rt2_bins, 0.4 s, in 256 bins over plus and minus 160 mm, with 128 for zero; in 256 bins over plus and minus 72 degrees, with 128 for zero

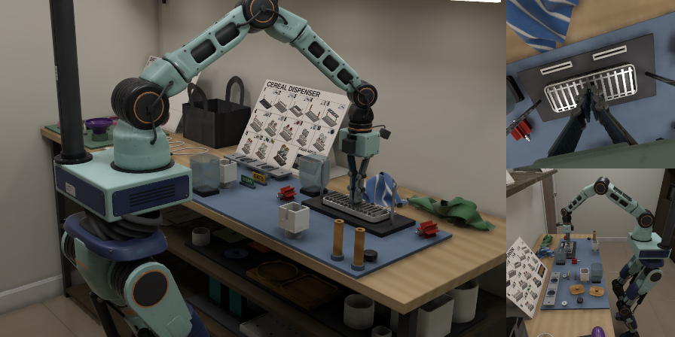R 576 -195 71, 0 0 -100, -2 -100 0, 3. Base. Camera -706 -1271 669, 62 73 -30, 76 -64 1

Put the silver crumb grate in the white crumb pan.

0 128 128 118 128 128 128 255 128 128 128
